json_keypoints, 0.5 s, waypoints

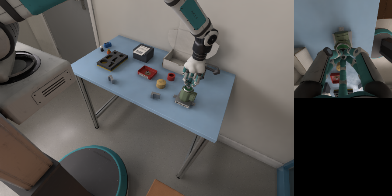R 562 -432 143, 0 0 -100, -41 91 0, 14, tips 0 -15 146, 16 -5 146, 9 13 146, -8 11 146, -13 -4 146. Base. Camera -86 -473 667, 62 27 -74, 44 -89 5
{"arm": {"points": [562.0, -431.6, 263.4, 569.0, -446.9, 143.4, 555.3, -416.3, 143.4], "thumb": [0.0, -15.3, 146.3], "index": [16.0, -5.3, 146.2], "middle": [8.7, 12.6, 146.4], "ring": [-8.0, 11.1, 146.1], "little": [-13.1, -4.1, 146.0]}, "base": [0.0, 0.0, 0.000]}

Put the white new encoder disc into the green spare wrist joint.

{"arm": {"points": [562.6, -431.2, 254.8, 567.0, -440.3, 134.8, 558.9, -422.0, 134.8], "thumb": [0.0, -2.2, 138.8], "index": [1.0, 0.7, 137.2], "middle": [-2.3, -5.7, 133.1], "ring": [1.9, -2.3, 136.0], "little": [2.4, 0.6, 136.5]}, "base": [0.0, 0.1, 0.000]}
